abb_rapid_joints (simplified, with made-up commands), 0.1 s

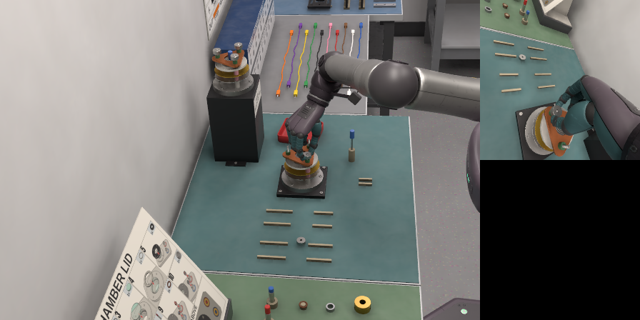R joints -31 66 -71 100 102 87 -121, 553 -24 125, 0 0 -100, 62 79 0, 7, tips 14 31 125, 16 61 125, 6 44 70, -10 41 63, -21 40 56. Torso joints 753. Base. Camera 308 1378 1180, 23 -77 -60, -97 -23 -8
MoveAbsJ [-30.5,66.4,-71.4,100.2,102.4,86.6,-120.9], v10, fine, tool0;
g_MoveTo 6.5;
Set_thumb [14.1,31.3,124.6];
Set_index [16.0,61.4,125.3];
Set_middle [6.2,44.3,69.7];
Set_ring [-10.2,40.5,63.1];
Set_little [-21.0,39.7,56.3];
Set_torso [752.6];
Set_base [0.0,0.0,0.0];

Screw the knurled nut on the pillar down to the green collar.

MoveAbsJ [-30.6,66.3,-71.4,100.2,102.3,86.6,-120.9], v10, fine, tool0;
g_MoveTo 11.7;
Set_thumb [17.1,26.3,124.7];
Set_index [15.0,66.4,125.3];
Set_middle [6.2,44.2,69.7];
Set_ring [-10.2,40.6,63.3];
Set_little [-20.7,39.7,56.3];
Set_base [-0.2,0.0,0.0];
